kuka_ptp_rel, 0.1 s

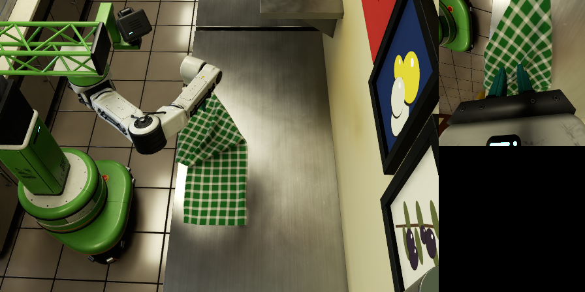R joints 53 108 -92 122 -76 79 -47, 675 51 1017, 0 0 -100, 91 41 0, 24. Torso joints 380. Camera 870 -967 2339, -7 54 -84, 100 6 -5

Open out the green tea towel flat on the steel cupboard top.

PTP_REL {A1 3.30, A2 0.24, A3 -0.90, A4 -0.21, A5 -0.14, A6 -0.88, A7 5.98}
GRIP(28.5)
